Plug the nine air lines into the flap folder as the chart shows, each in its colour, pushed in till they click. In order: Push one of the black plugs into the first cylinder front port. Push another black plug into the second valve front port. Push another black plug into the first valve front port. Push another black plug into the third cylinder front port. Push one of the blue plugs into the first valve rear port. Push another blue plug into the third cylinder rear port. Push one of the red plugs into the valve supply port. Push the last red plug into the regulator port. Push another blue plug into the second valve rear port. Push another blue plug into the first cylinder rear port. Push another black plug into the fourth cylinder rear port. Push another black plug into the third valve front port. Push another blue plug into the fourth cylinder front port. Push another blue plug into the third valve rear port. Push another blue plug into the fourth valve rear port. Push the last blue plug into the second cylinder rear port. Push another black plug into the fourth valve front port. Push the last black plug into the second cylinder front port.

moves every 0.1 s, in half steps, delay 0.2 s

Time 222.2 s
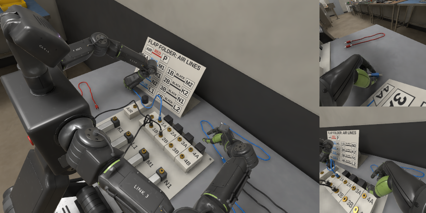C546 R556666374444573540558500581014t515527624i515567625m506544574r490540566l478539560e519629278 L461703494482589541588497547000t512464624i517443625m507456566r490460559l479461554e430626474

L499436479490494490500m500499498r499499499l500499499
L498438460483488482500
L499438452481484478500
L499438449480484477500r500499499l500499499
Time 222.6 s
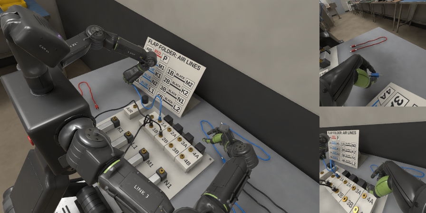C546 R556666374444573540558500581014t515527624i515567625m506544574r490540566l478539560e519629278 L461691490485592536587494549000t511464624i517443625m507456564r490459557l479460552e426619476

L499438449478484476500
L500440447478484476500
L500444440478484476500
L503448430477484477500e461478508
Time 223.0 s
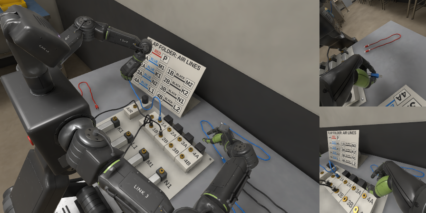C546 R556666373444573540558500581014t515527624i515567625m506544574r490540566l478539560e519629278 L462677479499598521579488561000t509464624i517444625m507455563r490458556l478459551e415611481

Re502494501 L507450422477484477500
L506454416480484477500
L507456415478484476500
L507458415478484476500
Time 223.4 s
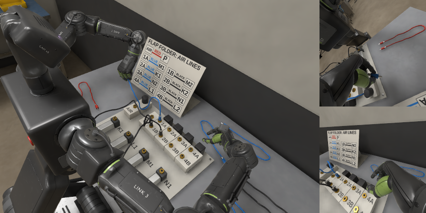C546 R556666373444573540558500581014t515527624i515567625m506544574r490540566l478539560e519629278 L464666462514599507568485571000t507464624i517444625m507455563r490458556l478459551e406606484

L507458415478484476500
L504466412477484477500
L504482410479484479500t514468485r500499500l500499500
L504496405480486477500
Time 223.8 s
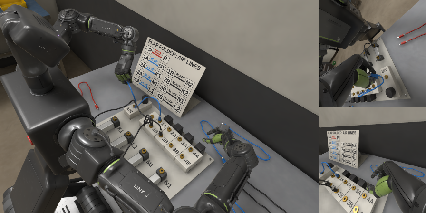C546 R556666374444573540558500581014t515527624i515567625m506544574r490540566l478539560e519629278 L467657443532595495557485581000t506463623i517445624m507455563r490458556l478459551e399604485

L505502401480486477500
L505502401481486478500
L502502401480486480500
L502504401479488479500
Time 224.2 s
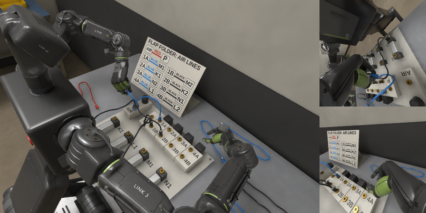C546 R556666374444573540558500581014t515527624i515567625m506544574r490540566l478539560e519629278 L469656422547587487545489589000t506463623i517445624m507455563r490457556l478458551e396606486

L506514406483488479500
L508526410486490482500t515468485i504527486e548488486
L513538414488492486500
L517546422488494489500
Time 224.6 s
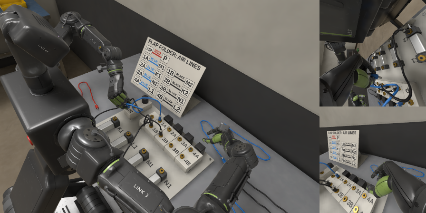C546 R556666374444573540558500581014t515527624i515567625m506544574r490540566l478539560e519629279 L471658401560578482535495594000t506463623i517445624m507455563r490457556l478458551e400607485

L512538441492496491500
L508526460495498494500
L503522470t516468485e543486473
L502522471498500496500
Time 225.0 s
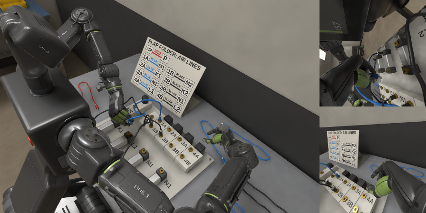C546 R556667373444573540558500581014t515527624i515567625m506544574r490540566l478539560e519629279 L475666386566572480531499595000t506463623i517444625m507455563r490457556l478458551e415600479

L507522470498498496500
L522526471
L533534470
L535536467498500499500e545552477
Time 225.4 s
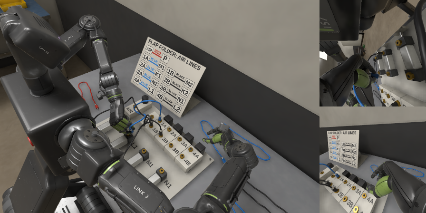C546 R556666374444573540558500581014t515527624i515567625m506544574r490540566l478539560e519629279 L477671380568570479530499595000t508463624i517444625m507455563r490457556l478458551e423607477

L533534467
L524524478
L516516489
L513510493t507467485i505531484
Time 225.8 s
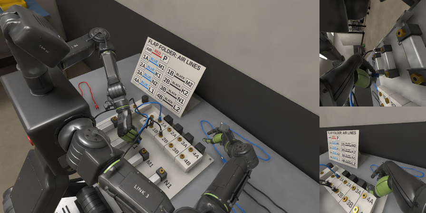C546 R556667373444573540558500581014t515527624i515567625m506544574r490540566l478539560e519629278 L485679373568570479530500595000t512464624i517443625m507455563r490457556l478458551e432619472

L513508493
L513508493
L512506491
L506502495
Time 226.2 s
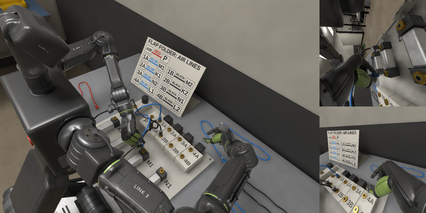C546 R556666374444573540558500581014t515527624i515567625m506544574r490540566l478539560e519629278 L489682371568570479530500596000t512464624i516443625m507455563r490457556l478458551e435622470

hold
hold
L496500502499500502500
L498504503488502506500e510458490
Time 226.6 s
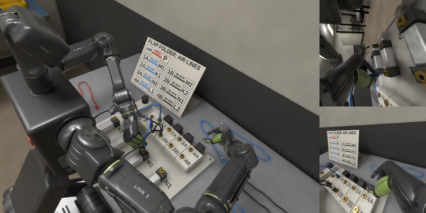C546 R556666373444573540558500581014t515527624i515567625m506544574r490540566l478539560e519629278 L490682370568570479530500595000t512464624i516443625m507455563r490457556l478458551e437623468

L502508504479500511500
L505504506484498508500
hold
hold
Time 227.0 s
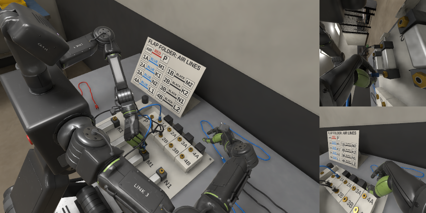C546 R556666374444573540558500581014t515527624i515567625m506544574r490540566l478539560e519628279 L490684371565571472529511595000t512464624i516443625m507455563r490457556l478458551e439615466

hold
L494498501
L492498501
hold
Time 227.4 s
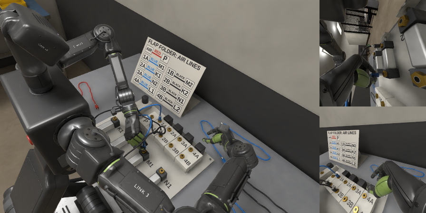C546 R556666374444573540558500581014t515527624i515567625m506544574r490540566l478539560e519628279 L491684371565571471529512595000t512464624i516443625m507455563r490457556l478458551e440612465

L496500499
L497502498
L498506499
L497506500
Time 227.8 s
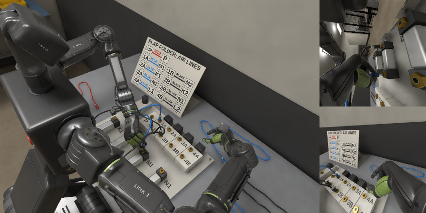C546 R556666374444573540558500581014t515527624i515567625m506544574r490540566l478539560e519628279 L490684371564571471529512595000t512464624i516443625m507455563r490457556l478458551e439613466

L496508499
L496506499
L497506500
L497504500
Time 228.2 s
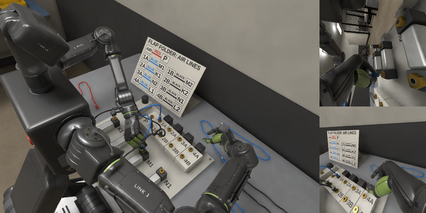C546 R556666373444573540558500581014t515527624i515567625m506544574r490540566l478539560e519628279 L490686371565571471529512595000t512464624i516443626m507455563r490457556l478458551e439616466

hold
L497502500500500500500
hold
hold
L496506502499500502500
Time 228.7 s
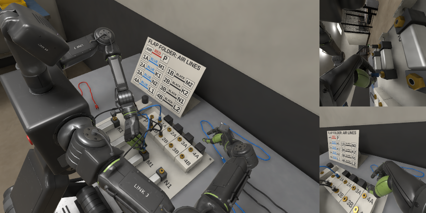C546 R556666373444573540558500581014t515527624i515567625m506544574r490540566l478539560e519628279 L490686371565570471529512595000t511464624i516443626m507455563r490457556l478458551e439616466

L496510502496500502500
L499512502496500502500
L498516503495500504500
L498518503495500504500
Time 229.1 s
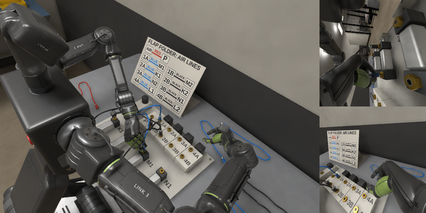C546 R556666373444573540558500581014t515527624i515567625m506544574r490540566l478539560e519628279 L490687371564570469529514595000t511463624i516442626m507455563r490457556l478458551e440615465

L498522503498500503500
L498524503498500503500
L498522503496500505500
hold
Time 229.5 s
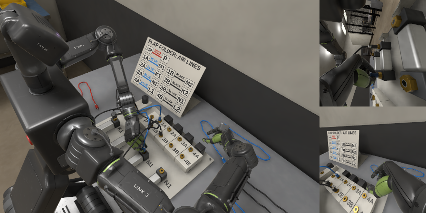C546 R556666373444573540558500581014t515527624i515567625m506544574r490540566l478539560e519628279 L490689371563570466529519594000t508463624i516442626m507455563r490457556l478458551e441612463

hold
hold
L499510502
L499504502
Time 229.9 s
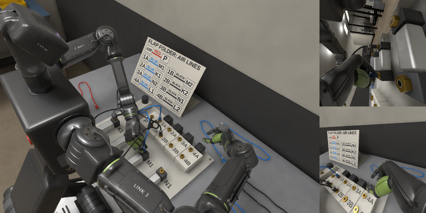C546 R556666374444573540558500581014t515527624i515567625m506544574r490540566l478539560e519628279 L490690371563569464529522593000t507462623i516442626m507455563r490457556l478458551e442612462

L499498502
L497496500
L496496502
hold
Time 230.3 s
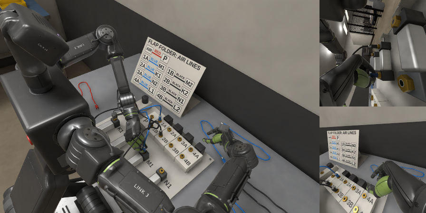C546 R556667373444573540558500581014t515527624i515567625m506544574r490540566l478539560e519628279 L490689371562570465529521593000t508463624i516442626m507455563r490457556l478458551e442611462

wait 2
L497498500t509471488i505529486
Lt508486495i502515493m500502503r500502504l500501501
Lt507504500i500498499m499500506r500504505l501502504
L496496502t507510501i499492500m499501507r500502505l501502505
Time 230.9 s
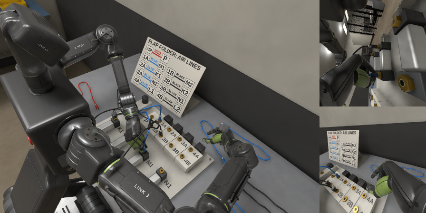C546 R556666373444573540558500581014t515527624i515567625m506544574r490540566l478539560e519628279 L490689371562570465529521593000t508463624i516442626m507455563r490457556l478458551e442610462

L481488508t507510501i499491500m500500505l500501505
L467478517t503508500i498492500m500500502r500500502l500501503
L457460523t500503500i499497500m500500502r500500502l500500502
L455446523t499500500m500500502r500500502l500500502
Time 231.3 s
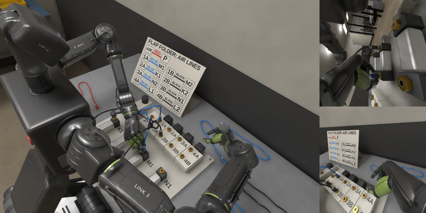C546 R556667373444573540558500581014t515527624i515567625m506544574r490540566l478539560e519628279 L488688373562571465529521593012t516472625i515434625m506457570r490460562l478460557e441610463

L453438522i500501500m500500502r500500502
L453432522m500500502r500500502
L453430522m500500502r500500502
L456436522i500501500l501501501e449426501
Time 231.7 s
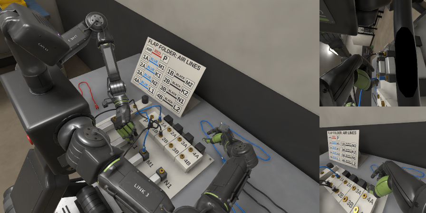C546 R556666374444573540558500581014t515527624i515567625m506544574r490540566l478539560e519628279 L478676378562570465529521593014t515473624i515432625m506457572r490460564l478460559e432600469

L473460512
L489486504
hold
L498500499
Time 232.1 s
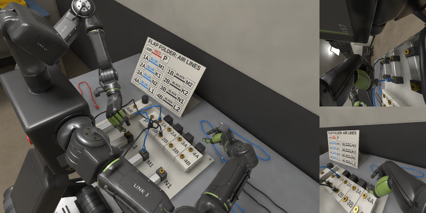C546 R556666373444573540558500581014t515527624i515567625m506544574r490540566l478539560e519627279 L471665382562570465529521593013t515473624i515433625m506457574r490460566l479461560e421586470

hold
R493496502 L495498504 B500499500
R492496507 L492498507 B500497500
R490498510 L490498510 B500494500
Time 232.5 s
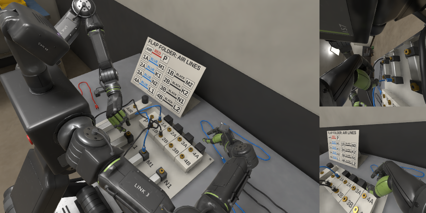C546 R556666374444573540558500581014t515527624i515567625m506544574r490540566l478539560e519628278 L471665382562570465529521593013t515473624i515433625m506457574r490460566l479461560e421585470

R487498513 L489498512 B499492500
R486498515 L487498513 B499490500
R484496518 L484498518 B499489500
R481496521 L483500522 B499487500
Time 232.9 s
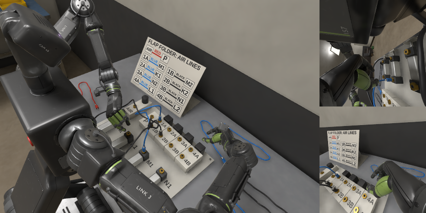C546 R556667374444573540558500581014t515527624i515567625m506544574r490540566l478539560e521628277 L471665382562570465529521593013t515473624i515433625m506457574r490460566l479461560e421584468

R482498524 L482500524 B499486500
R482498524 L479498524 B499485500
R479498524 L479498524 B499485500
R478496526 L479498524 B499485500
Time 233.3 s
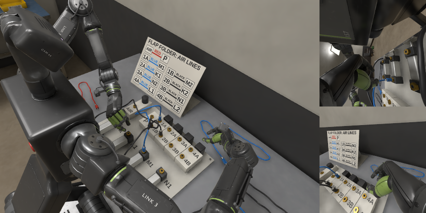C546 R556667374444573540558500581014t515527624i515567625m506544574r490540566l478539560e525628274 L471665382562570465529521593013t515473624i515433625m506457574r490460566l479461560e420581464

R478496526 L481500525 B498485500
R479498524 L480500523e473500509 B498485500
R481498521 L480498520e464512521 B499486500
R483498519 L483498519e463516522 B499488500
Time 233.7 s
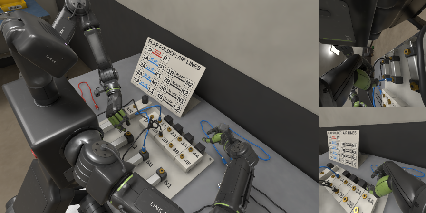C546 R556666374444573540558500581014t515527624i515567625m506544574r490540566l478539560e530629270 L471665382562570465529521593013t515473624i515433625m506457574r490460566l479461560e419578459

R485496519 L485498519e470514520 B499490500
R486496515 L488500516e476512515 B500491500
R490496510 L489498512 B500493500
R492500507 L495498506e488506506 B499496500
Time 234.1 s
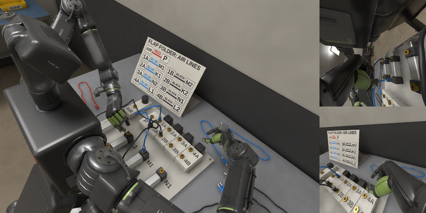C546 R556666374444573540558500581014t515527624i515567625m506544574r490540566l478539560e534630268 L471665382562570465529521593013t515473624i515433625m506457574r490460566l479461560e415581459

L496498502
hold
hold
hold
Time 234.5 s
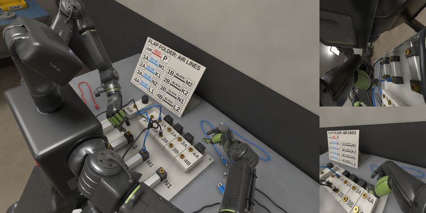C546 R556666373444573540558500581014t515527624i515567625m506544574r490540566l478539560e535631267 L471665382562571465529521593013t515473624i515433625m506457574r490460566l479461560e413583459

hold
hold
hold
hold
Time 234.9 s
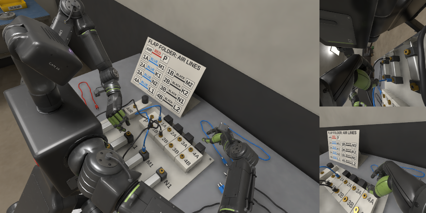C546 R556667374444573540558500581014t515527624i515567625m506544574r490540566l478539560e535631267 L471665382562571465529521593013t515473624i515433625m506457574r490460566l479461560e413583459

hold
L514476505492488501500e487494500
L527454511482476501500
L532446514479472501500
L528450519479470501500
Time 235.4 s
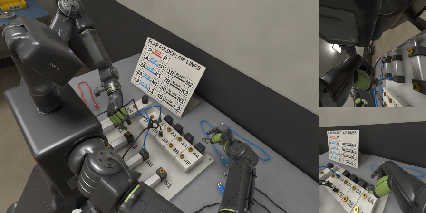C546 R556667374444573540558500581014t515527624i515567625m506544574r490540566l478539560e535631267 L474662383563569466523525594013t515473624i515433625m506457574r490460566l479461560e412582459

L527454523480470503500
L523458525480470503500
L520462530480472503500
L517466533479472504500
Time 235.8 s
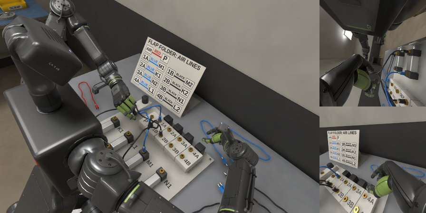C546 R556666374444573540558500581014t515527624i515567625m506544574r490540566l478539560e535631267 L481651387569566470501540592013t515473624i515433625m506457574r490460566l479461560e402585462

L515472537480472507500
L511478538481472508500
L507482540481472508500
L504486541480472510500
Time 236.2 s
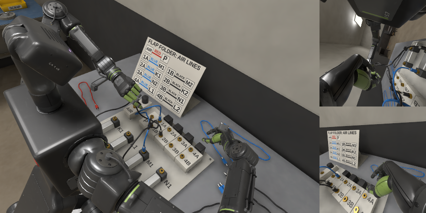C546 R556666374444573540558500581014t515527624i515567625m506544574r490540566l478539560e535631267 L485645395572565475480553583013t515473624i515433625m506457574r490460566l479461560e393590464

L502492544482472511500e454542508
L498498546482474514500
L490504546481474515500
L486510545481474515500
